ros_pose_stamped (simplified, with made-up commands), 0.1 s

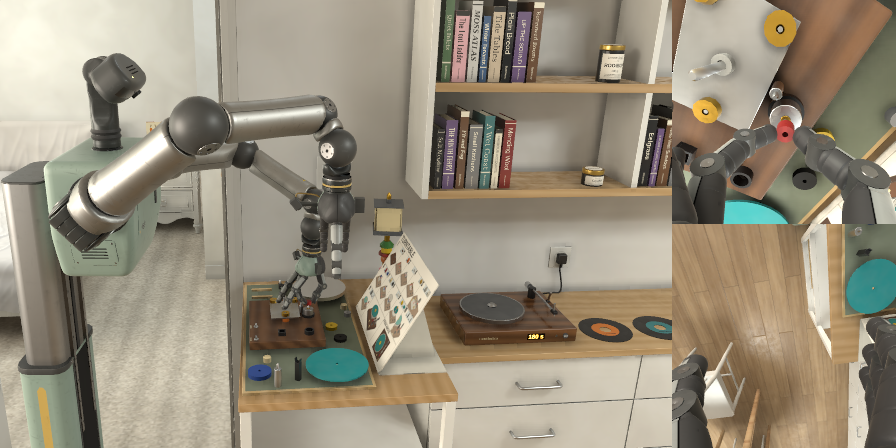R 571 -199 453, 0 0 -100, 0 100 0, 126, tips 0 -75 145, 23 74 147, 0 74 147, -23 74 147. L 514 354 98, -5 -2 -100, 88 48 -6, 12, tips 0 17 145, 23 -91 138, 0 -13 146, -23 -90 138. Base. Camera 519 -1475 954, 4 95 -32, 100 -3 2
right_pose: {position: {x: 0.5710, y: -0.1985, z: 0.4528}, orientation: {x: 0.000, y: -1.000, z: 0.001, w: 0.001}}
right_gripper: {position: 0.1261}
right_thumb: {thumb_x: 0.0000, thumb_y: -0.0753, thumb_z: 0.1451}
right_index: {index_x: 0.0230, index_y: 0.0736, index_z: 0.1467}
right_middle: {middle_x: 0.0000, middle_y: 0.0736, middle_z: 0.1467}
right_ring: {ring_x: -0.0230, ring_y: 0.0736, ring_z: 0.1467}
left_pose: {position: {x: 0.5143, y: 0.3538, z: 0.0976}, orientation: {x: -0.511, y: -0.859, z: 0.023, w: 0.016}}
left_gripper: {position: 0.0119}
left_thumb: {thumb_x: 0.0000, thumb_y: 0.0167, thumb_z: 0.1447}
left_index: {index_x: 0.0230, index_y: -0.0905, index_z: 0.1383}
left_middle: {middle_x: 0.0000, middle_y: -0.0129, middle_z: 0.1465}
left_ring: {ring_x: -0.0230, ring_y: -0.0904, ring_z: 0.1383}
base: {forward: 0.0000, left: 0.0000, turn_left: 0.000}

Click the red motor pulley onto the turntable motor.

right_pose: {position: {x: 0.5709, y: -0.1986, z: 0.4528}, orientation: {x: 0.000, y: -1.000, z: 0.001, w: 0.001}}
left_pose: {position: {x: 0.5148, y: 0.3536, z: 0.0956}, orientation: {x: -0.511, y: -0.859, z: 0.023, w: 0.016}}
left_gripper: {position: 0.0000}
left_thumb: {thumb_x: 0.0000, thumb_y: 0.0128, thumb_z: 0.1434}
left_index: {index_x: 0.0230, index_y: -0.0904, index_z: 0.1384}
left_middle: {middle_x: 0.0000, middle_y: -0.0083, middle_z: 0.1449}
base: {forward: 0.0001, left: -0.0001, turn_left: 0.000}
